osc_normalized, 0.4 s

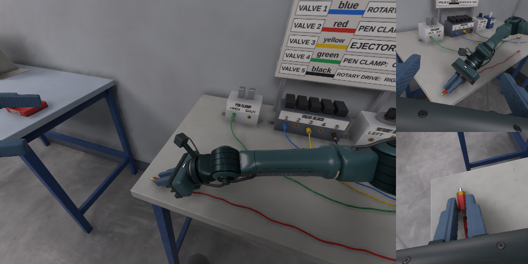R 432 101 869, 26 77 -59, 94 -33 -1, 13. L 336 255 1131, 44 -87 -23, -90 -44 -6, 110. Base. Head 0 38. Camera 116 0 1282, 79 0 -62, 0 -100 0

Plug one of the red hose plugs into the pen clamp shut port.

[0.010, -0.005, 0.089, 0.001, 0.000, -0.068, 1.00, 0.000, 0.000, 0.000, 0.000, 0.000, 0.000, -1.00, 0.000, 0.000, 0.000, 0.000, 0.000]
